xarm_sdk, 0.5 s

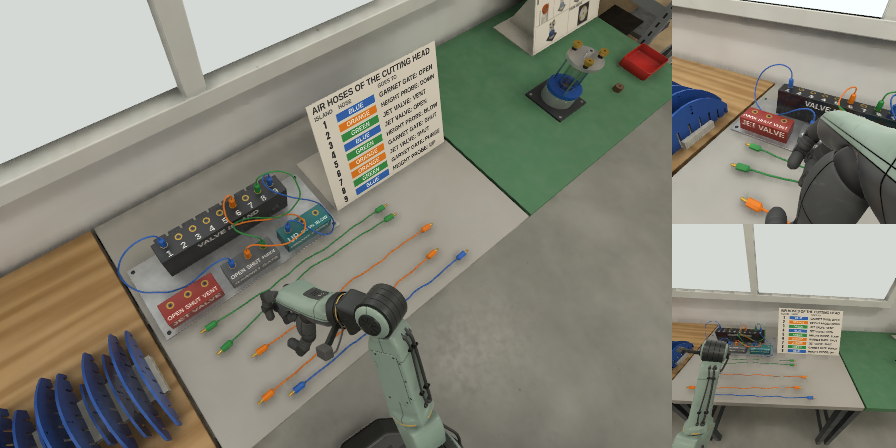R 573 131 113, -9 46 -89, 98 18 -1, 32, tips 22 21 131, 21 92 132, 8 52 90, -13 49 80. Base. Camera 384 187 948, 36 -30 -88, -52 -85 7
arm.set_servo_cartesian([573.5, 131.5, 113.4, -179.7, -27.7, 100.0])
arm.set_gripper_position(235)
arm.move_thumb(21.6, 21.1, 131.0)
arm.move_index(21.3, 91.6, 132.2)
arm.move_middle(8.1, 52.4, 89.6)
arm.move_ring(-13.3, 48.6, 79.5)
base.move(0.0, 0.0, 0.0)

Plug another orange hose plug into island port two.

arm.set_servo_cartesian([504.5, 189.1, 51.7, -179.1, -25.4, 95.6])
arm.move_thumb(21.1, 21.8, 131.6)
arm.move_index(21.8, 91.7, 132.2)
arm.move_middle(8.1, 51.7, 89.2)
arm.move_ring(-13.2, 48.5, 78.8)
